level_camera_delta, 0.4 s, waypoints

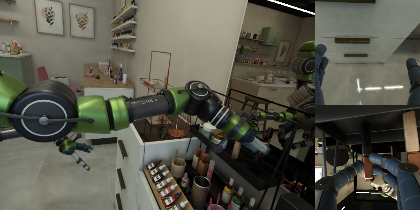R 315 233 430, 82 55 18, -25 5 97, 9, tips 0 -14 144, 12 11 146, -12 13 146. L -294 556 751, 72 65 23, 29 2 -96, 126, tips 0 75 145, 12 -74 147, -12 -74 147. Camera 1231, 3 30 95, 99 -11 0

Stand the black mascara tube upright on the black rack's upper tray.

R500501500500500500505t500497500i500503500m500503500 L500500500
